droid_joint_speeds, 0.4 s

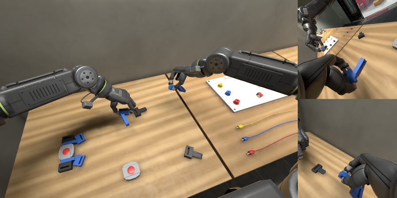R joints 77 73 -82 110 90 -43 30, 515 -242 942, -8 42 -91, 98 22 1, 3, tips 12 30 104, 19 45 106, 5 46 105, -9 36 47, -18 35 43. L joints 84 25 -94 89 110 -54 -45, 485 -29 893, 0 0 -100, 17 99 0, 33, tips 13 -17 104, 20 -62 105, 5 -62 105, -8 -35 47, -18 -35 43. Torso joints 678. Base. Camera 129 -24 1347, 64 -19 -74, -29 -96 0

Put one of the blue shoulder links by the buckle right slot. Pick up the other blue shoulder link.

[-0.03, 0.14, 0.02, 0.13, 0.07, 0.05, 0.07, 1.00, 0.000, 0.000, 0.000, 0.000, 0.000, 0.000, 0.000, 0.000, 0.000, 0.000, 0.000, 0.000, 0.000, 0.000, 0.000, -0.03, -0.02, 0.04, 0.03, 0.05, -0.13, -0.20, 0.78, 0.000, 0.000, 0.000, 0.000, 0.000, 0.000, 0.000, 0.000, 0.000, 0.000, 0.000, 0.000, 0.000, 0.000, 0.000, 0.000, 0.000, 0.000, 0.000]
